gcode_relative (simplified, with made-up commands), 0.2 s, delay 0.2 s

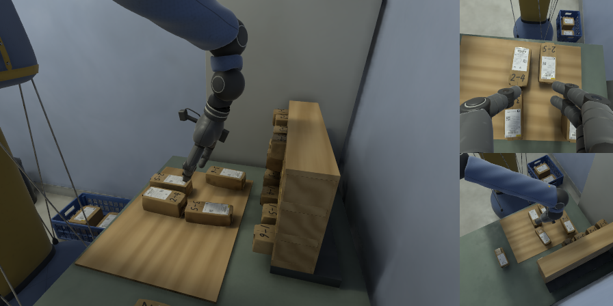R 769 -18 138, -37 6 -93, 6 100 4, 57, tips 0 -41 177, 15 39 178, -15 39 178. Base. Camera 972 -593 503, -15 87 -47, 98 18 2

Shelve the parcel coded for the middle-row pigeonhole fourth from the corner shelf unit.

G91 G1 X-8.1 Y-16.2 Z-13.3 A0.5 B5.0 C-0.4 S67.2
M100 (thumb) 0.0 -1.2 0.0
M100 (index) 0.0 1.1 0.0
M100 (middle) 0.0 1.1 0.0
